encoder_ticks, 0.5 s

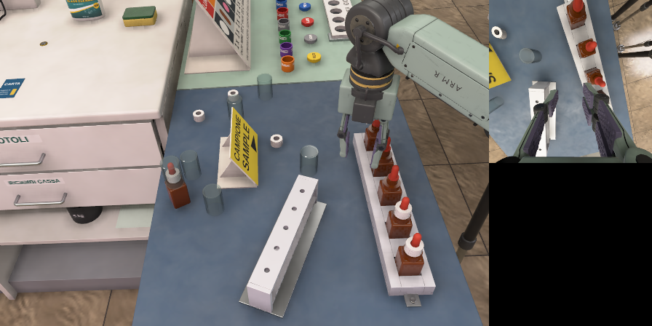R joints -84 113 58 125 53 101 60, 532 69 152, 0 0 -100, -94 35 0, 42. Torso joints 618. Base. Camera 697 639 715, 5 -70 -71, -100 1 -8
1088,3330,2711,3467,2650,3192,2735,42,618,0,0,2048

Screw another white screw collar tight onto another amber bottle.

1219,3355,2759,3420,2668,3167,2426,42,618,0,0,2048
